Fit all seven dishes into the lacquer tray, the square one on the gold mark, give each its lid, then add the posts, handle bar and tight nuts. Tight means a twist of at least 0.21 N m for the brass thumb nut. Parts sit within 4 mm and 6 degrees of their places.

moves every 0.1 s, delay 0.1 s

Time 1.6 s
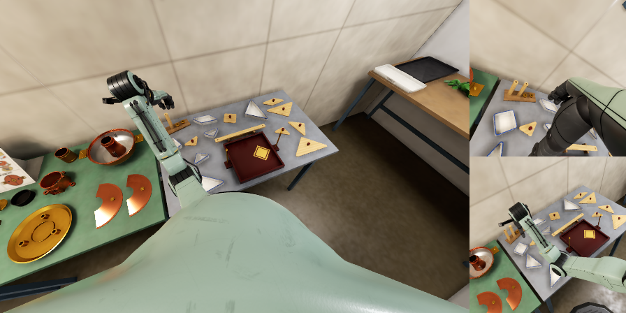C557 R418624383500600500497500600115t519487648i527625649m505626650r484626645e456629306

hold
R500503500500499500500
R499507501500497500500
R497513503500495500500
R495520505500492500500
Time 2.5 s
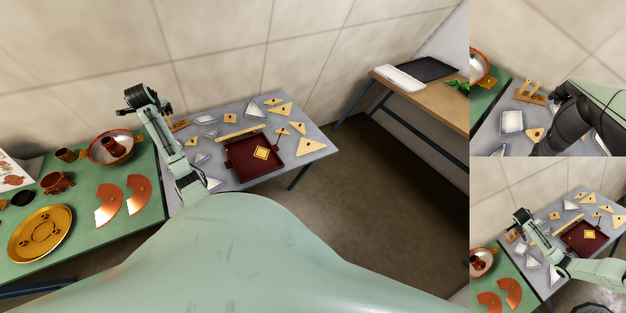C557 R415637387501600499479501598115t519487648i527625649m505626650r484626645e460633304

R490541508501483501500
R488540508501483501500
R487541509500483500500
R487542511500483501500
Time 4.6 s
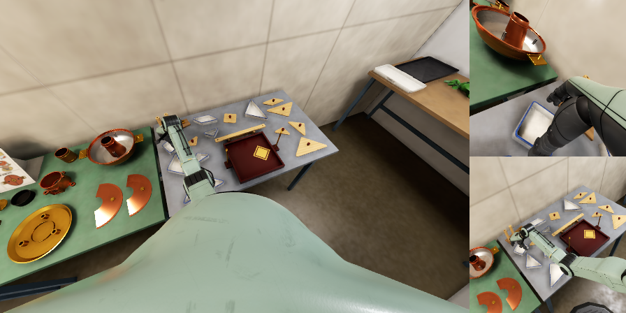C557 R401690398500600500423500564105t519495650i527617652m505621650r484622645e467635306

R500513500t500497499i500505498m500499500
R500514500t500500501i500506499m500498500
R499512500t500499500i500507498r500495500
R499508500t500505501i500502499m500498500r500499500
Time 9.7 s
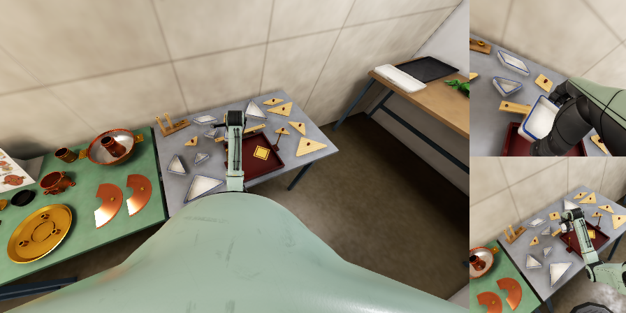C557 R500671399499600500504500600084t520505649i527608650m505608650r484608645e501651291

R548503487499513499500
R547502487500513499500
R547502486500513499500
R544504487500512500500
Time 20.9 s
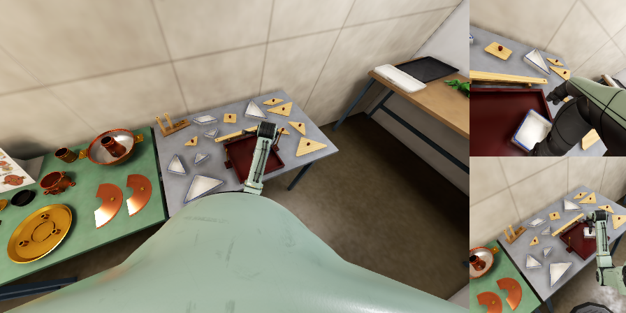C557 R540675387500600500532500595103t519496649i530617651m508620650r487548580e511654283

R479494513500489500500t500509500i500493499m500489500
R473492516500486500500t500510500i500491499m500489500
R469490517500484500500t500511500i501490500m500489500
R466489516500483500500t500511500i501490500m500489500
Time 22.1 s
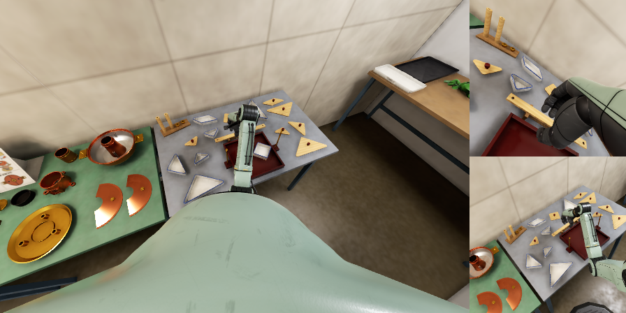C557 R499667400501600500462500592031t519532649i531581650m508582650r487548580e506648297

R465503498500482501500t500503499i500498499m500498499
R465503499500483501500t501512497i499494498m500495498r500500497
R466502498500483501500t500502500i500499500m500499500r500500499
R465502497500483500500t500504499i500498500m500498500r500500499
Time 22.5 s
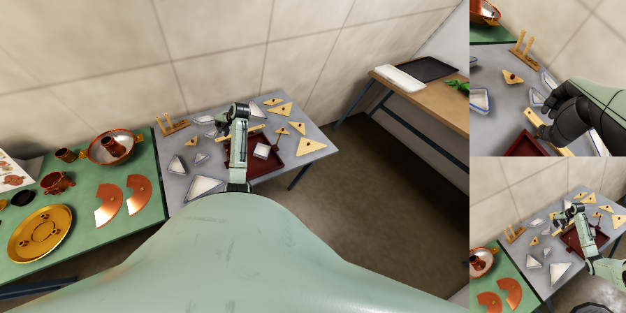C557 R483668400501600500439500579018t520539647i530576649m508577649r487548578e502646299

R464502497499482500500t501509498i499495500m500495499r500501497
R463501497500482501500t500497501i500502501m500501501r500500501
R465500497500483501500
R468500495500483500500
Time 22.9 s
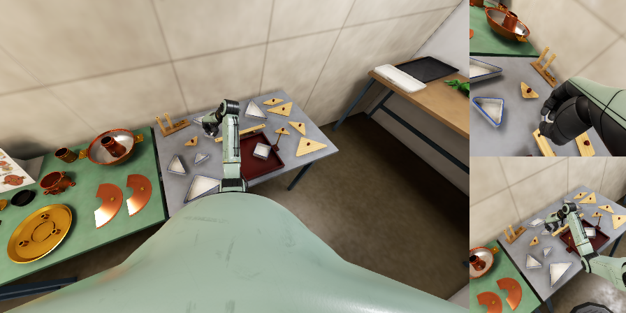C557 R467669399501600500420500559016t520540647i530575650m508575649r487549578e498644303

R470500495500483501500m500501500r500500501
R470502493500483501500
R472503491500482500500t500499500
R473503488500482500500
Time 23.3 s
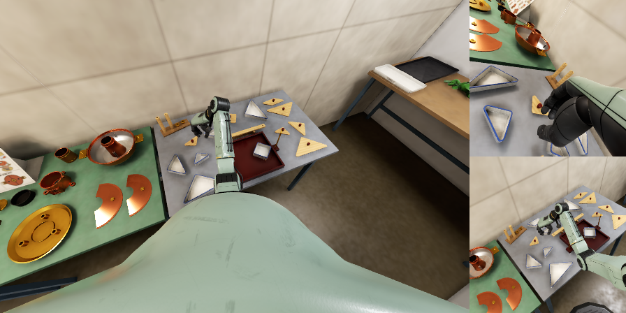C557 R455669397501600500408500540023t519535649i531578650m508578650r487548579e493641307

R475503485500483501500
R477504482500483501500
R479505480499483500500
R480504479499483500500
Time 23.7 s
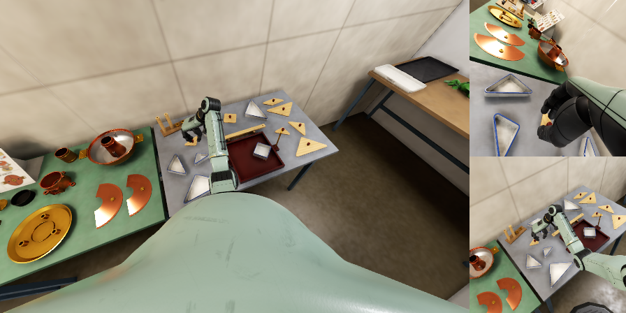C557 R443671390500600501401500513024t519535649i531578650m508578650r487548579e489639309

R482504479500482500500
R484506478500482500500
R484506477499483500500
R484506475499483501500
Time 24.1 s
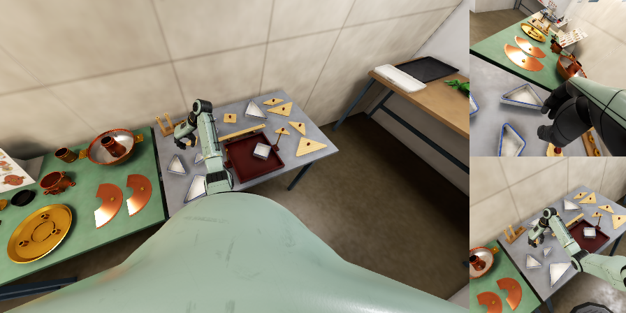C557 R434674380501600501401501483024t519535649i531578650m508578650r487548579e484639308

R484506475499483501500
R485508475499483500500
R485510476500483500500
R486514479500484500500
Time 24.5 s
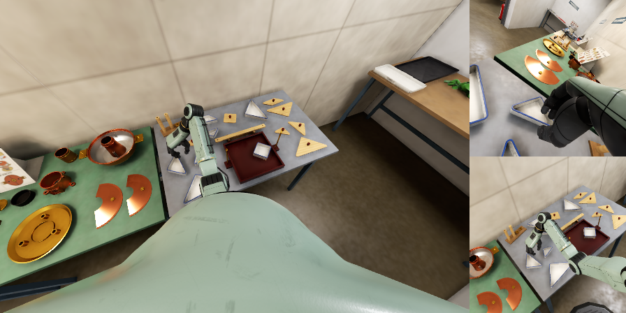C557 R427677369500600501409500458024t519535649i531578650m508578650r487548579e480640306

R489518486499488500500
R494522494499494500500
R497520499
R500515501
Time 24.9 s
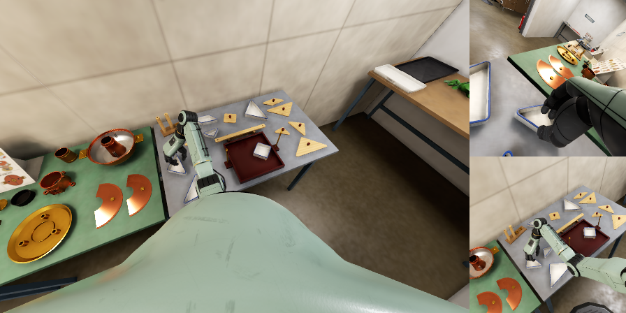C557 R422685363500600500417500445024t519535649i531578650m508578650r487548579e477640304

R501508501
hold
hold
R500500500
hold
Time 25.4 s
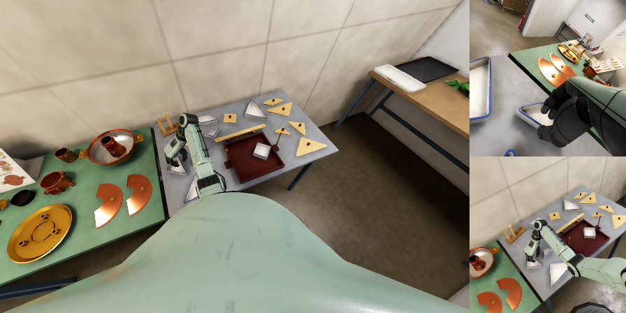C557 R422688364500600500416500445024t519535649i531578650m508578650r487548579e477640304

R500502500
R499506499
R499510499
R499512499
R499513499
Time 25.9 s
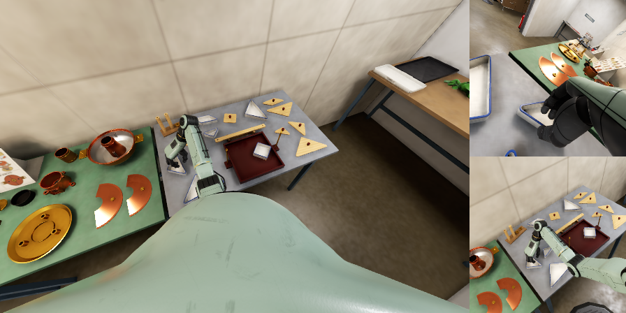C557 R422691364500600500416500445024t519535649i531578650m508578650r487548579e477641303

R500513499
R500511500
R500508500
R500505500
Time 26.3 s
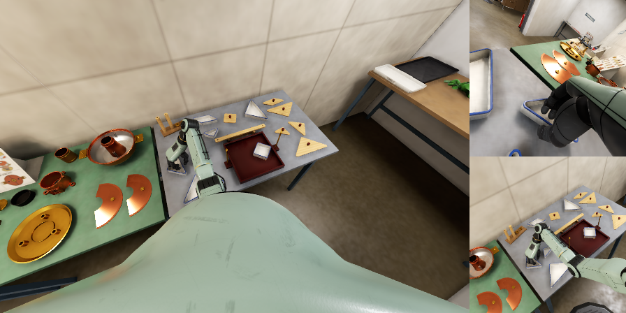C557 R422696363500600500416500445024t519535649i531578650m508578650r487548579e477641303

hold
hold
hold
Rt500503500i500495500m500497500
Rt500505500i500494500m500495500
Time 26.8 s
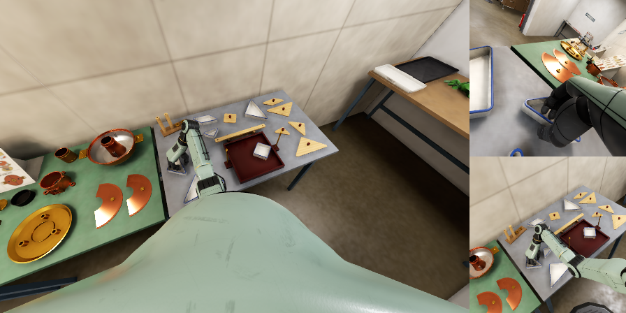C557 R422698363500600500416500445024t519535649i531578650m508578650r487548579e477641303

Ri500494500
Rt500504500i500494500m500495500
Rt500504500i500494500m500495500
Rt500504500i500493499m500495500
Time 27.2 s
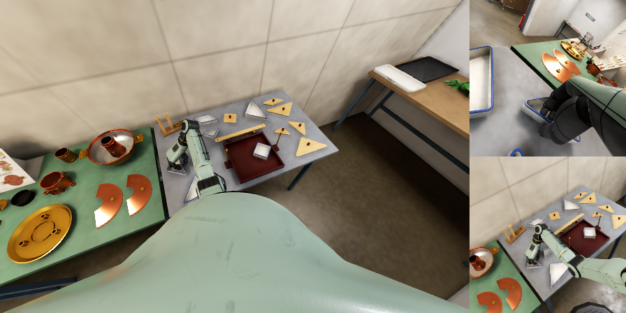C557 R422698363500600500416500445013t520540649i531571650m508572650r487548579e477641303

Rt500504500i500493499m500495500
Rt500504500m500495500
Rt500504500i500501500m500495500
Rt500506498i499497499m500498499
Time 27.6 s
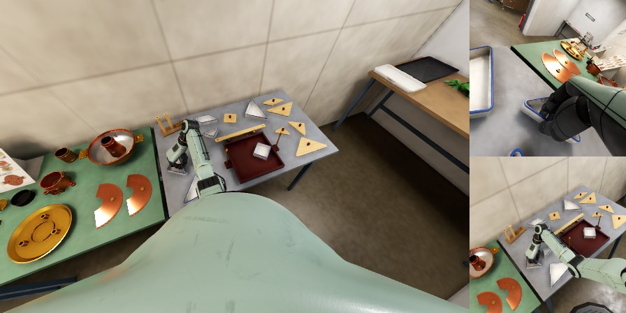C557 R422698363500600500416500445002t520544649i531564650m508566650r487548579e477641303

Rt502519493i497490496m499493495r500500497
Rt504530486i496484493m499487492r500500496
Rt504532485i496483492m499486492
Rt504532485i496482492m499485492r500500497
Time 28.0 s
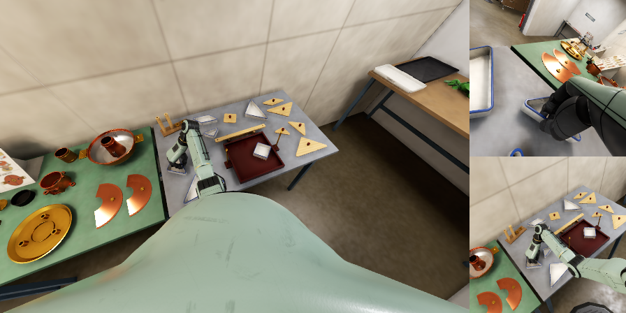C557 R422698363500600500416500445000t520547648i530563650m508564649r487548576e477641303

Rr500500497
Rr500500497
Rr500501497
Rr500501497
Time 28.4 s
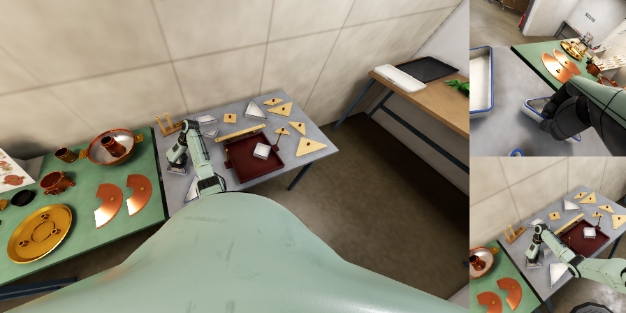C557 R422698363500600500416500445000t519547648i527563650m511563649r487549573e477641303

hold
R500497500r500501497
R500493500
R501486500
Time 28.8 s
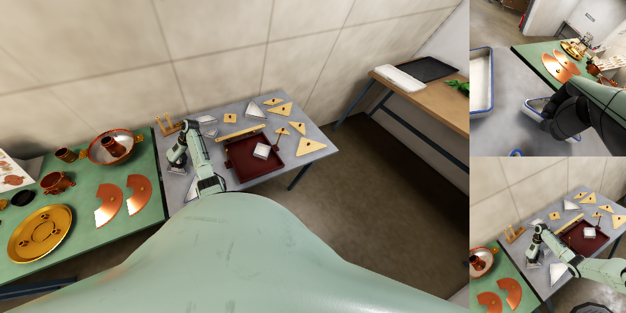C557 R422697363500600500416500445000t519547648i527563650m511563649r487550569e477641303

R501477500r500502499
R503469502500501500500
R505464505500504500500
R508469510500509500500m495485491
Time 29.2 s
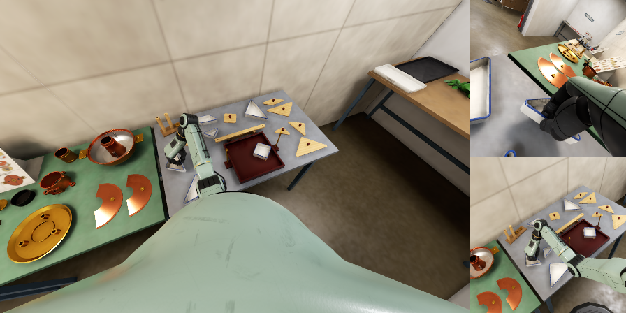C557 R423686364500600501416500446000t519547648i527563650m511563649r486552568e478641303

R512481515500514500500
R514491518499516500500
R514495520499517500500i500481491m504489494
R513496520500517500500
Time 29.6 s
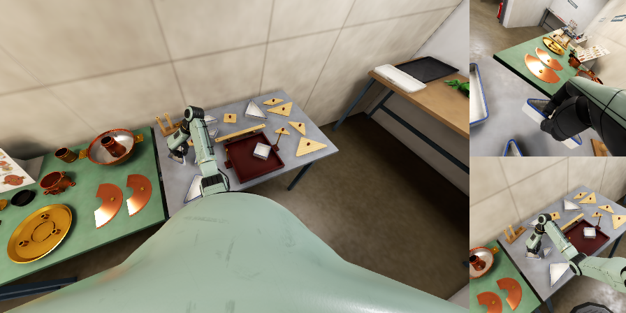C557 R428679370500600500407500462000t518547648i527564650m502562648r486552568e481640305

R514497519501517500500i497482492
R514498518501517500500i493490496m500483491
R514497518501517500500
R514496519501517500500t503530486i494485494m497482490
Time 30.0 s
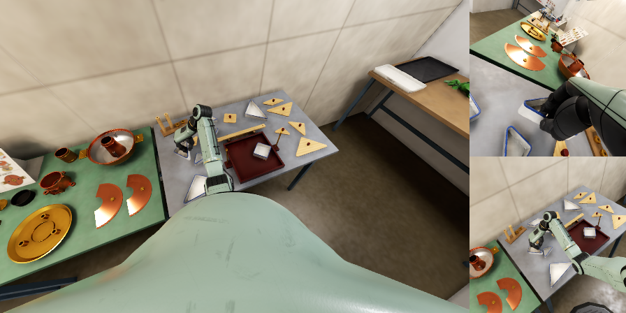C557 R435678379500600500400500491000t520548648i532563650m511565650r486552568e485641305

R515496521500517500500
R514496520500517500500i495483492m495482490
R514496520501517500500
R515496518501517500500t505530486m498484491
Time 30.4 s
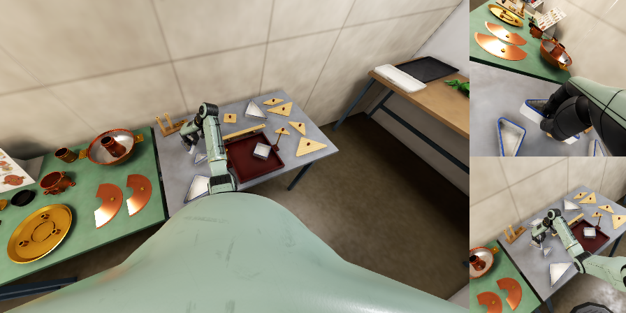C557 R441676388501600499402501517000t518548647i530563650m506565650r487552568e488641305

R515496517501517500500m503486492
R517496516501516500500
R520497514501516500500t504530486m499485491
R521497512501517500500
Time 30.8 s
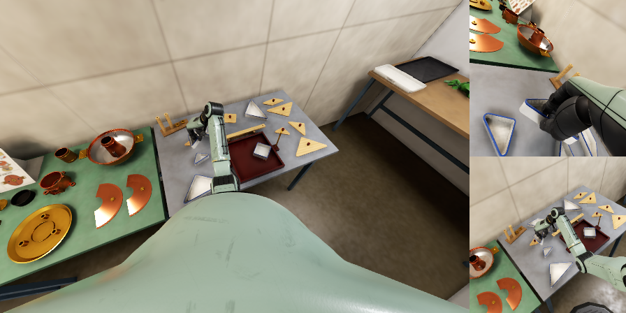C557 R449675396500600500409500542000t520548648i531564650m510564649r486552568e490642305

R522498509500517500500m496484491
R523497508500517500500
R526497507501517500500
R529498506501517499500
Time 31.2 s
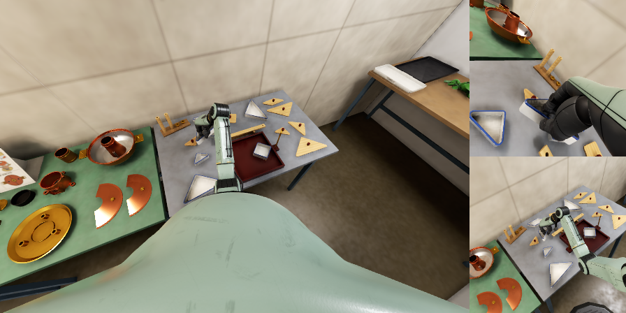C557 R459674400500600500423500564000t520548648i531563650m511564649r486552568e493644303

R531499504500517499500
R533498504500517500500
R534499503500517500500
R535500502500517499500m495483490
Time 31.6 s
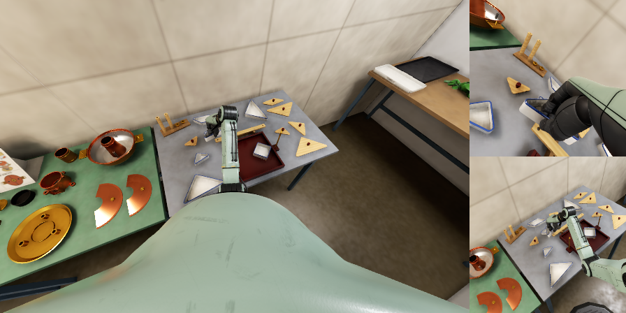C557 R474673401500600499442500582000t520548648i531563650m511564649r486552568e497646299

R534500502501517499500
R534500502501517499500
R535499502500517499500
R536499502500517500500
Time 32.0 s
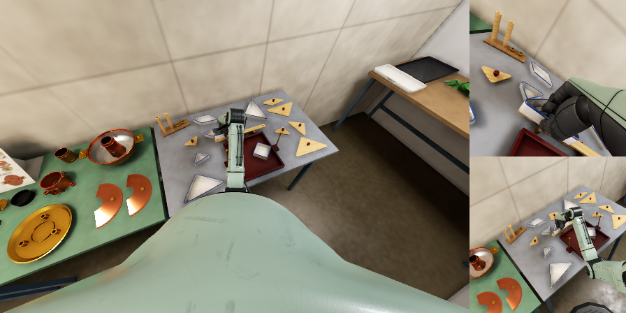C557 R489674402500600500466500594000t520548648i531563650m511564649r486552568e500649296

R535500500500516500500
R535500499500516499500
R534500500500517499500
R534499501500517499500
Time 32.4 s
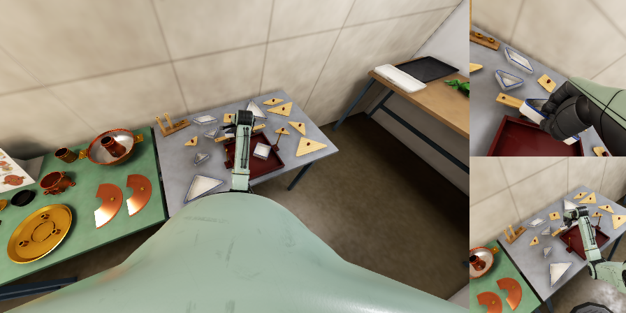C557 R505674402500600500491500600000t520548648i531563650m511564649r486552568e504649294

R533498501500517499500
R534498502500517499500
R534498502500517499500
R533501502501516499500t505530486
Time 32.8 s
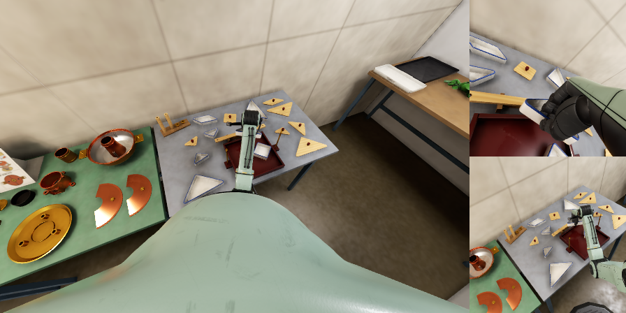C557 R520673402500600499517501599000t520548648i531563650m511564649r486552568e506649294

R533505502501515500500
R528511501500512500500
R518517500500507499500
R509519500
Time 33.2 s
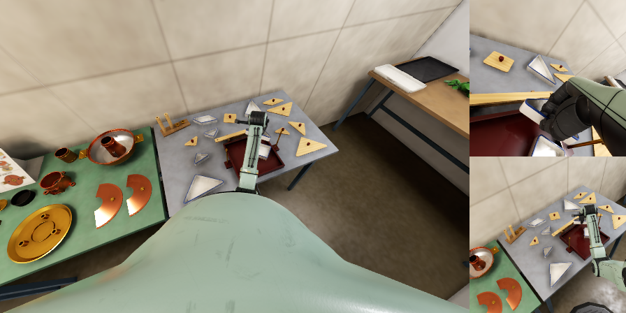C557 R533677402499600499536501593000t520548648i531563650m511564649r486552568e509649295

R504514500
R502507500
R500503500m495482489
R500500500
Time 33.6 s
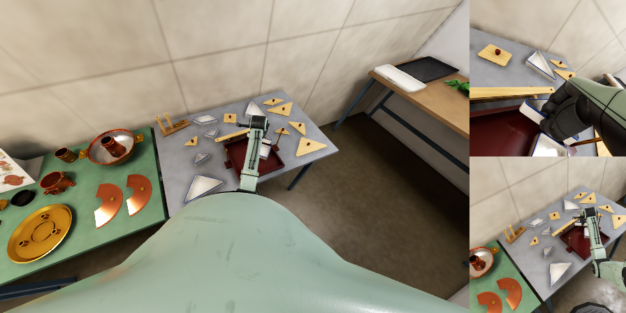C557 R535682403500600500537500593000t520548648i531563650m511564649r486552568e510649293

hold
hold
R499500500502500499500m497483490
R499501500503500498500
R498502499505500497500m499485492
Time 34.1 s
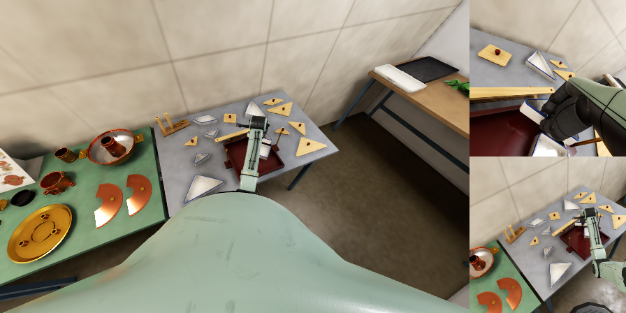C557 R535683403501600501537499593000t520548648i531563650m508564649r486552568e509650292

R497502499508500496500m504491496
R497504498510500495500
R497504498511500494500t504529487i496482492m500486492
R497505498509501495500
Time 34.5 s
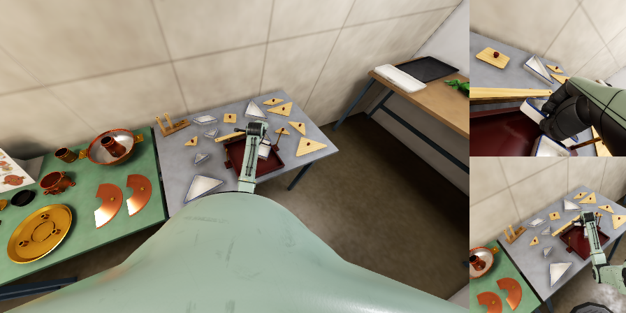C557 R534684403506599511537487592000t521548648i531564650m508564650r486552568e507653286

R497504498508501496500t503529487m498484490
R498503499506500497500i495483493m496483490
R499501499504500498500
R500500500502500499500
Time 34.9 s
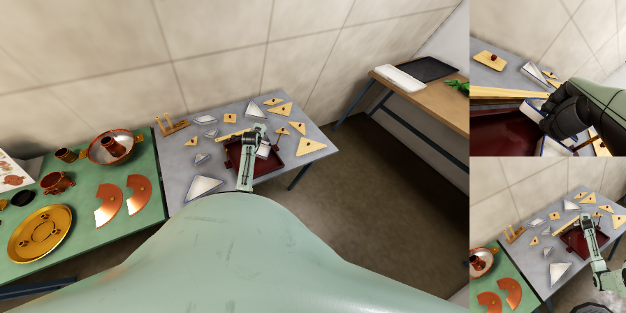C557 R534686403513597523536474590000t522547648i532564650m510563649r486552568e505656278

hold
R500499500
hold
hold
R500499500501499499500
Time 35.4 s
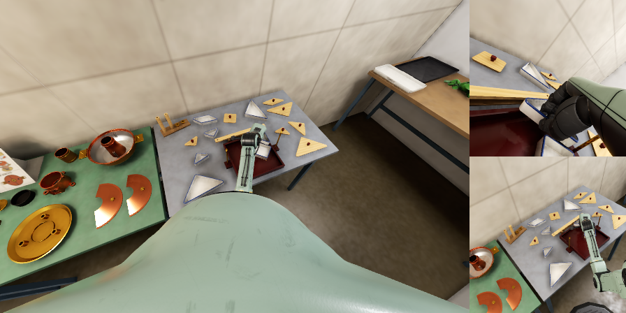C557 R533686403513596524536472589000t522547648i533564651m511563649r486552568e505656278

R501499500
R502500500501499498500
R502500500501499498500
R501502499501498499500
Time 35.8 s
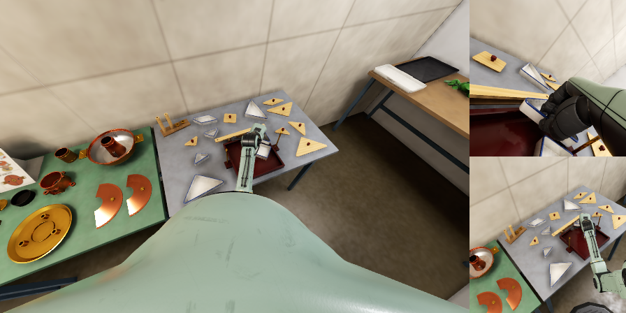C557 R534686403515595526534471589000t522547648i533564651m511563649r486552568e505657277

R501503499
R501505499500500499500
R501506500500500499500
R499506500
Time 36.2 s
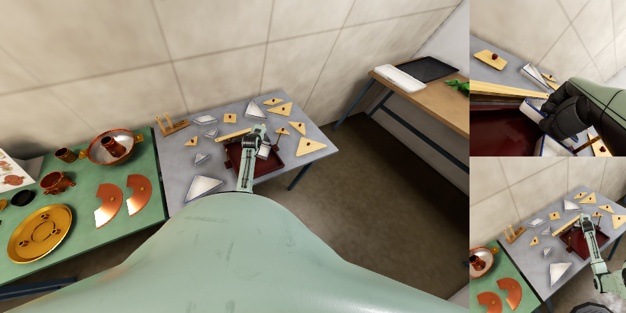C557 R535688403516595526532470590000t522547648i533564651m511563649r486552568e505657276

R499506499
R499506499
R500507500
R500508500
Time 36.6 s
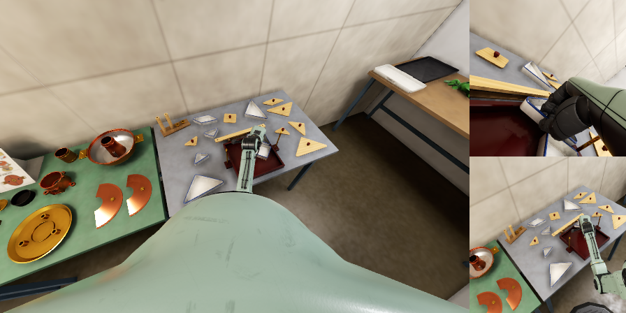C557 R534690403516595527532470590000t522547648i532564650m511563649r486552568e504657276

R499508500
R499508501
R498509501
hold
